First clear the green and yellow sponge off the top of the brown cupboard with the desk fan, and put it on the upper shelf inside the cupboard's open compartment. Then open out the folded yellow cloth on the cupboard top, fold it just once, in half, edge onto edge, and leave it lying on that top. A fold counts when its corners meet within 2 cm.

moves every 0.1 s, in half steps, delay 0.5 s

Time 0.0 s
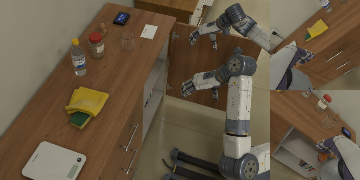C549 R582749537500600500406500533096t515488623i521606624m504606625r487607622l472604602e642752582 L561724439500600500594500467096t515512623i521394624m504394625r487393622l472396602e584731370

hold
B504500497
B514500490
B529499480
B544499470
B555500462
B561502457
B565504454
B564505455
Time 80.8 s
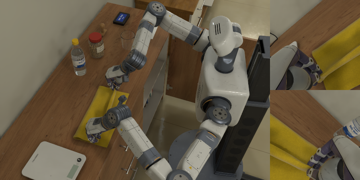C549 R477784499500600500404500527001t516535625i522551626m505550627r488547622l472549609e523731573 L463784431500600500596500472000t516451622i523445627m505461621r487453622l472451609e538755360

hold
hold
L506502498
L513502497
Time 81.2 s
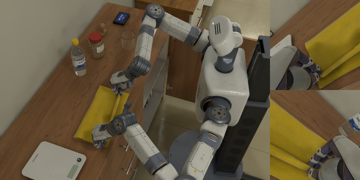C549 R480790498500600500404500528001t516535625i522551626m505550627r488547622l472549609e522733573 L467790430500600500596500472000t516451622i523445627m505461621r487453622l472451609e541757358

L513502497
hold
hold
hold
Rt503532485i497485493m500490494r500502500l500502500 Lt503479488i497519492m500499501r500497500l500498501
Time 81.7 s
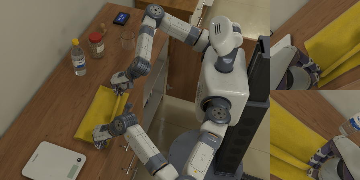C549 R480790498500600500404500528001t516535625i522551626m505550627r488547622l472549609e522733573 L468790430500600500596500472000t516451622i523445627m505461621r487453622l472451609e542757358

Rt501514494i498500498m499504498r499512501l498510501 Lt501498497i499504497m499486504r500492500l498490501
Rt499492499i499517500m498518499r499522501l499522501 Lt500522502i500487499m500470506r498477500l499479501
Rt499484500i499519501m498521499r500523500l500523500 Lt501530503i501483500m499466508r499475500l499478500
Rt498479501i500522499m499520499l501514499 Lt500536504i499480499m499472507r501482500l502483499
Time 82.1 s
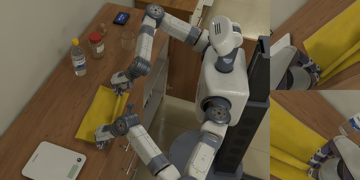C549 R480790498500600500404500528001t516535625i522551626m505550627r488547622l472549609e522733573 L469790430500600500596500472000t516451622i523445627m505461621r487453622l472451609e542757357

Rt499487501i500512500m500510500r501509499l501508499 Lt499528501i499488499m499485501r502491500
Rt500496500i500504499l501504499 Lt499510500i500496499l501495499
Rr500502500 Lt499499500i500501500
Rm500499500
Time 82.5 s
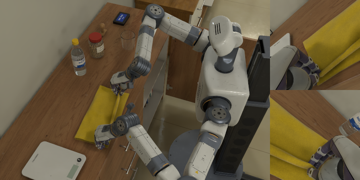C549 R480790499500600500404500528019t516531624i521564626m504565626r487566622l471568611e522733573 L469791430500600500596500472010t516463623i522436626m505441624r486434622l471433611e542757357

hold
Lt500498500
hold
R509500498 L509500498
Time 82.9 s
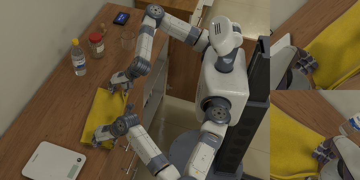C549 R480790499500600500404500528042t515518624i521575625m504575626r488575621l472576609e522733573 L469790430500600500596500472045t516486624i521424625m504427626r488425622l472424609e543757357

R523498494 L525500492
R545492486 L547492487
R566482479e504476486 L566482482
R566458479 L564458483
R547428487 L548428486500498500500
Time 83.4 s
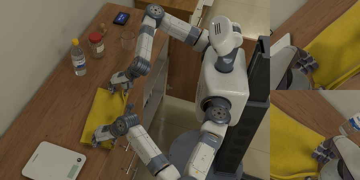C549 R480790499500600500404500528041t515519624i521575625m504574625r487575622l472576609e522733573 L469790430500600500596500472040t515481624i521426625m504426626r488425622l472423609e543757357

R523406494 L523404494
R506402501 L507400499
R500416500 L498416501
R497436500e517468499 L497436500
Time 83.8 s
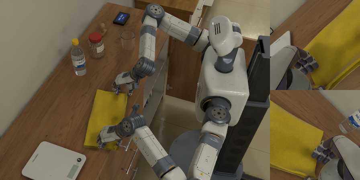C549 R490788496500600500404500528041t515519624i521575625m504574625r487575622l472576609e523729571 L479788427500600500596500472039t515480624i521426625m504426626r488425622l472423609e551757354

R499460498 L497460500
L500480500
hold
hold
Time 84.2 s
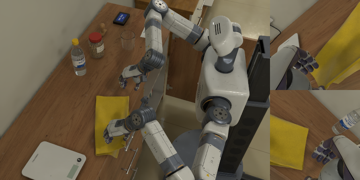C549 R494771495500600500404500528041t515519624i521575625m504574625r487575622l472576609e526721571 L483771426500600500596500473039t515480624i521426625m504426626r488425622l472423609e549753355

hold
hold
hold
hold
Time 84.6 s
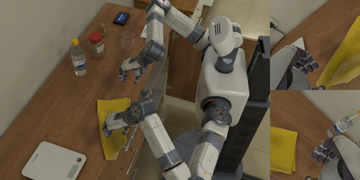C549 R494764495500600500404500528041t515519624i521575625m504574625r487575622l472576609e528718571 L483764426500600500596500473039t515480624i521426625m504426626r488425622l472423609e546752356

hold
R497508497 L480506504500502500500
R494518492500502500500 L459512510501504502500
R487532485501506502500 L439520517501504502500e469496516
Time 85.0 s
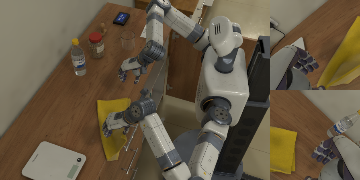C549 R494764495500600500404500528041t515519624i521575625m504574625r487575622l472576609e528718571 L483764426500600500596500473039t515480624i521426625m504426626r488425622l472423609e546752356

R485540482501508502500 L430522519501504502500
R485544479500508503500 L426522517500504503500
R486546477500508503500 L424524519501504504500
R485544479500508503500 L426524520501504504500
R485542479501508502500 L427522519
R487534482501508502500 L438518516500504503500
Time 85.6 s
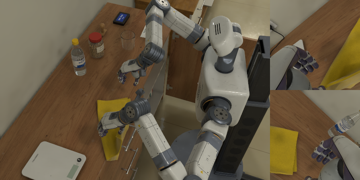C549 R492769492499600501405499531041t515519624i521575625m504574625r487575622l472576609e526720567 L473767429499600500596501471039t515480624i521426625m504426626r488425622l472423609e541752359

R493524488 L449516514
R495512494 L470510507
L487504503501500502500
hold
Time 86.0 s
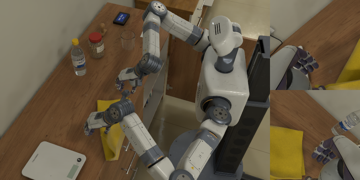C549 R489777489498600501406498535041t515519624i521575625m504574625r487575622l472576609e522724562 L460771432498600501595502468039t515480624i521426625m504426626r488425622l472423609e533753364

R502500499
hold
hold
hold
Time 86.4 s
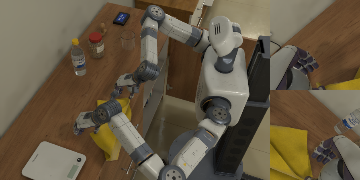C549 R488781487498600501408497538041t515519624i521575625m504574625r487575622l472576609e521726559 L452774434497600501594503467039t515480624i521426625m504426626r488425622l472423609e528754367

hold
hold
hold
hold
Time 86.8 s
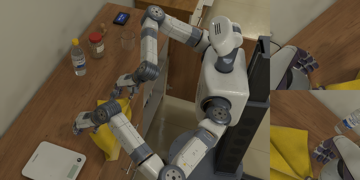C549 R488781486497600501407497538041t515519624i521575625m504574625r487575622l472576609e521726559 L452774434497600501594504467039t515480624i521426625m504426626r488425622l472423609e529754367

hold
hold
hold
R503512495500498500500
R507526489500494500500
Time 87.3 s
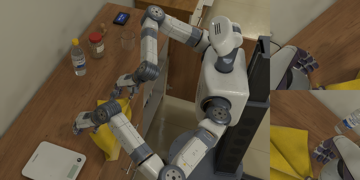C549 R488781486497600501407497538041t515519624i521575625m504574625r487575622l472576609e521726559 L452774434497600501594504467039t515480624i521426625m504426626r488425622l472423609e529754367

R508536485500492500500e495508491
R507534486500494503500e495508491
R504530492500496503500
R503526497500498500500
R500524500
R500522500
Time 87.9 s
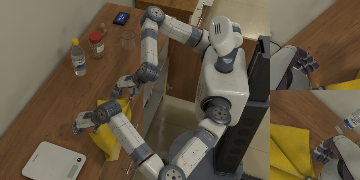C549 R489784485497600501407497535041t515519624i521575625m504574625r487575622l472576609e520727558 L452774434497600501594504467039t515480624i521426625m504426626r488425622l472423609e529754367

hold
hold
hold
hold
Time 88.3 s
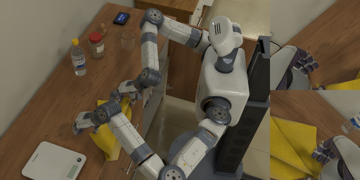C549 R489790484497600501406496533041t515519624i521575625m504574625r487575622l472576609e519729557 L452774434497600501594504467039t515480624i521426625m504426626r488425622l472423609e529754367

R496502501t500505500i500496500m500495500r500495500l500494500
R493502504
R490502503i500496500m500495500r500495500
R490502503t500504500i500496500m500494500r500495500l500495500
R491502502i500496500m500495500r500495500l500495500
R493500504t500504500i500496500m500495500r500495500l500495500
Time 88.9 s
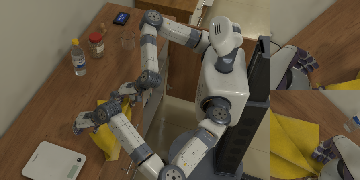C549 R489792484497600501406497533040t515519624i521575625m504574625r487575622l472576609e519730557 L452774434497600501594504467039t515480624i521426625m504426626r488425622l472423609e529754367

R494500502t500504500i500497500m500495500r500495500l500495500
R494500502t500504500i500497501m500495500r500495500l500495500
Rt500504500i500497501m500495500r500495500l500495500
Rt500504500i500496500m500494500r500495500l500495500
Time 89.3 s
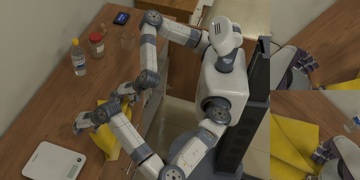C549 R488793484497600501406497533028t515525624i521569625m504567625r487568622l472569609e519731557 L452774434497600501594504467039t515480624i521426625m504426626r488425622l472423609e529754367

Rt500504500i500494500m500494500r500495500l500495500
Rt500505500i500494500m500494500r500495500l500495500
Rt500505500i500495500m500494500r500495500l500495500
Rt500505500i500494500m500494500r500495500l501495500
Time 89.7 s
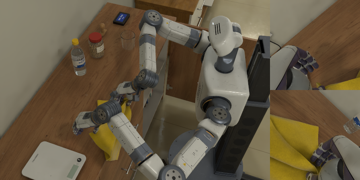C549 R486792485497600501406497533019t515529624i521564625m504561626r487562622l472563609e519731558 L452774434497600501594504467039t515480624i521426625m504426626r488425622l472423609e529754367

Rt500505500i500494500m500494500r500494500l501495500
R500500500t500505500i500494499m500494499r500494500l500495500
R498490501t500506500i500492498
R494478502t500508499l500498500
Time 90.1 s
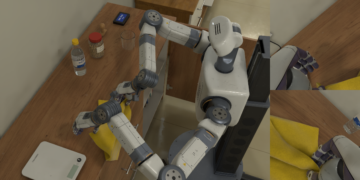C549 R486792485497600501406497533008t515534624i521558626m504555626r487556622l472556609e519731558 L452774434497600501594504467039t515480624i521426625m504426626r488425622l472423609e529754367

R490462503t501510497m501496498
R485450504t502523491i499488495m501492496
R485450504t504535483i498481491m502489494
R488458505t504537481i497480491m502488494e511476504
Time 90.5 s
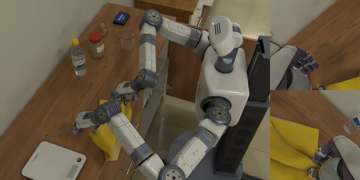C549 R486792485497600501406497533000t515537625i521553626m503549626r487549622l472550609e519731558 L452774434497600501594504467039t515480624i521426625m504426626r488425622l472423609e529754367

R494476502
R498488501
Rm503490494
hold
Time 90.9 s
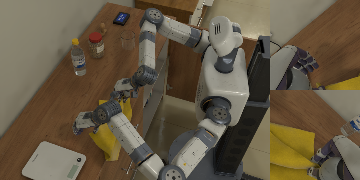C549 R484784486497600501406497533000t516539625i522552626m505549626r487547622l472549609e520727559 L452774434497600501594504467039t515480624i521426625m504426626r488425622l472423609e529754367

Rt503536482i496480491
hold
hold
Ri496479490
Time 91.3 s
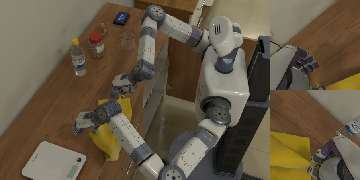C549 R483780486497600501406497533000t516540625i523551626m502548626r487547622l472549609e521725559 L452774434497600501594504467039t515480624i521426625m504426626r488425622l472423609e529754367

hold
hold
hold
L512496495501504502500t500496500i500504500m500505500r500506500l500505500
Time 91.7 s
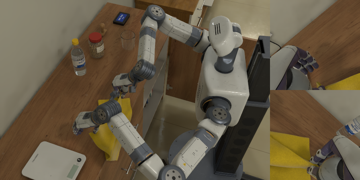C549 R483780486497600501406497533000t517540625i523552626m508549627r487547622l472549609e521725559 L452774434497600501594504467039t515480624i521426625m504426626r488425622l472423609e529754367

L522492489501506504500t500495500i500505500
L530490483501508504500m500506500r500506500l501506500
L528490484501508504500t499496500i500505500m500506500r500506500l501506500
L518494490t499496500i500505500m500506500r500506500l500505500
Lt500496500i500505500m500506500r500506500l500505500
Lt500495500i500505500m500506500r500506499l500505500
Lt500495500i500505500m500506500r500506500l500505500
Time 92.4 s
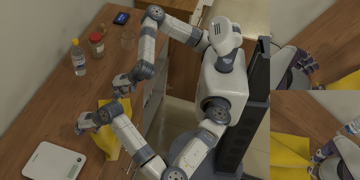C549 R483780486497600501406497533000t517540625i523552626m508549627r487547622l472549609e521725559 L455773432494600502593506464031t516476624i521430625m504431626r488431622l472428609e532754364

Lt500495500i500505500m500506500r500506500l500505500
Lt500495500i500505500m500506500r500505500l500505500
Lt500495500i500505500m500506500r500506500l500505500
Lt500495500i500505500m500506500r500506500l500505500
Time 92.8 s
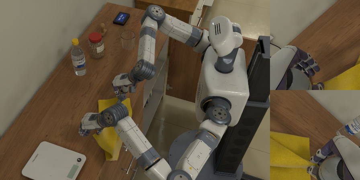C549 R483780486497600501406497533000t517540625i523552626m508549627r487547622l472549609e521725559 L457772431494600502592507462020t515472624i521436625m504438626r488438622l472434609e534754362

Lt500495500i500505500m500506500r500505500l500505500
Lt500494500i500506500m500506500r500506500l500505500
Lt500494500i500506500l500505500
Lt500494500i500506499l500505500
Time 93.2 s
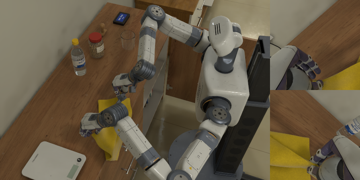C549 R483780486497600501406497533000t517540625i523552626m508549627r487547622l472549609e521725559 L457772431494600502592507462007t515466625i521442626m504446626r488445622l472441609e534754362

Lt500493499i500505498l501504500
Lt500493499
Lt500493498i500504499m501502499
Lt501490496i499506498m501504498
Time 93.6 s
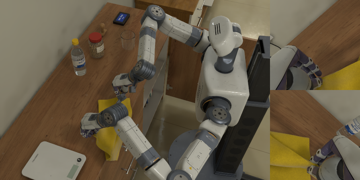C549 R483780486497600501406497533000t517540625i523552626m508549627r487547622l472549609e521725559 L457772431494600502592507462000t515461625i521448626m504452626r488452622l472447609e534754362

Lt501488495i499508497m501504497
hold
hold
hold
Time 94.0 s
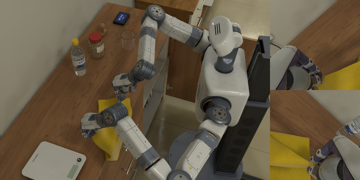C549 R483780486497600501406497533000t517540625i523552626m508549627r487547622l472549609e521725559 L457772431494600502592507462000t515459626i521450626m504452626r488453622l473451609e534754362

hold
R498482501501498504500 L503482500503500503500e504488499
R500460503502498506500 L506462498502502506500
R502434506503496510500 L509436495503502510500
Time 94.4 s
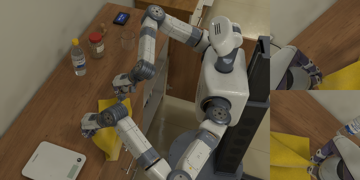C549 R483780486497600501406497533000t517540625i523552626m508549627r487547622l472549609e521725559 L457772431494600502592507462000t515459625i521450625m504455624r488453622l473451609e534754362

R505418509504494515500 L513424494505504512500
R505410509506492516500e527450511 L513414494506504513500
R505410509504494515500e528450508 L513416494506504511500
R507410505504494515500 L512414495506502511500
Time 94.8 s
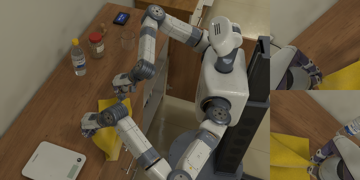C549 R483777486495600502406494532000t517540625i523552626m508549627r487547622l472549609e522724560 L457769431492600503592509461000t515459625i521450625m505455624r488453622l473451609e535753362

R507410505503496513500 L512414495505502509500
R508410504505496512500 L512414495503502510500
R508408501503498510500 L512412495503502510500
R512408498503498510500e530458493 L513412494504502507500
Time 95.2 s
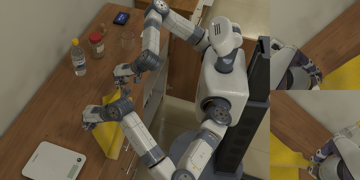C549 R483761488485599504405485528000t517540625i523552626m508549627r487547622l472549609e527715561 L460753430484598507590517460000t515459625i521450625m505455624r488453622l473451609e536750361

R512410495502500509500e534456490 L513414494504500507500
R512410495502500509500e547446487 L512414495504500507500
R512414495501500507500e548448486 L512418495502500506500
R510428497502500506500e539460488 L510430497501500504500
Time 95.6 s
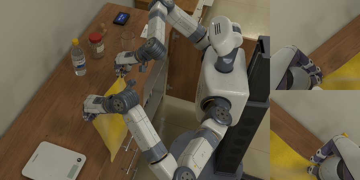C549 R485743489477597506406476525000t517540625i523552626m508549627r487547622l472549609e532708562 L462737429478597510588524459000t515459625i521450625m505455624r488453622l473451609e535745363

R509446498501500504500 L509448498501500504500
R504470499 L503474500
L499490498
hold
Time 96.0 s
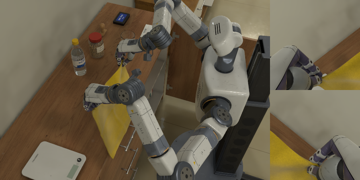C549 R487726488472596507408471525000t517540625i523552626m508549627r487547622l472549609e540698559 L464720428474596512587529460000t515459625i521450625m505455624r488453622l473451609e533740366

L500500500
hold
hold
hold
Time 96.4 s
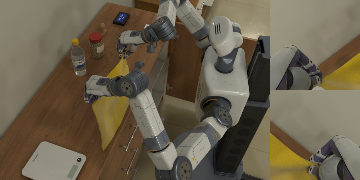C549 R488719488470595508408469525000t517540625i523552626m508549627r487547622l472549609e543695558 L465713428472595513586531460000t515459625i521450625m505455624r488453622l473451609e532737368

hold
hold
hold
hold
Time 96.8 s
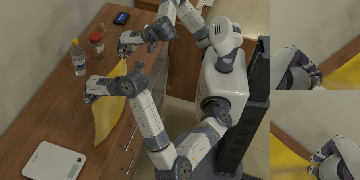C549 R488719488470595508408469525000t517540625i523552626m508549627r487547622l472549609e543696558 L465713428472595513586531460000t515459625i521450625m505455624r488453622l473451609e532736368

hold
hold
hold
hold
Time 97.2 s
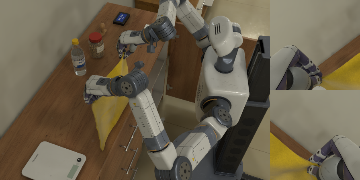C549 R488719488470595508408469525000t517540625i523552626m508549627r487547622l472549609e543696558 L465713428472595513586531460000t515459625i521450625m505455624r488453622l473451609e532737368

hold
hold
hold
hold
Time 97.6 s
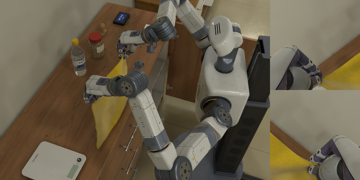C549 R488719488470595508408469525000t517540625i523552626m508549627r487547622l472549609e543696558 L465713428472595513586531460000t515459625i521450625m505455624r488453622l473451609e532737368

hold
hold
hold
hold
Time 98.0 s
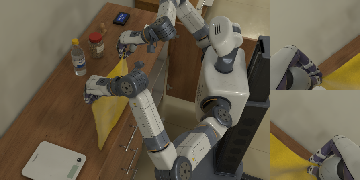C549 R488719488470595508408469525000t517540625i523552626m508549627r487547622l472549609e543696558 L465713428472595513586531460000t515459625i521450625m505455624r488453622l473451609e532737368

hold
hold
hold
hold
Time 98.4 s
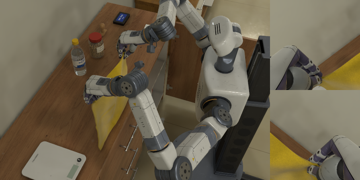C549 R488719488470595508408469525000t517540625i523552626m508549627r487547622l472549609e543696558 L465713428472595513586531460000t515459625i521450625m505455624r488453622l473451609e532737368

hold
hold
hold
hold
hold
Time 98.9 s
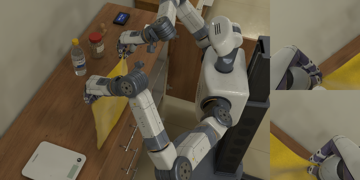C549 R488719488470595508408469525000t517540625i523552626m508549627r487547622l472549609e543696558 L465713428472595513586531460000t515459625i521450625m505455624r488453622l473451609e532737368

hold
hold
hold
hold
R488514505 L488514505
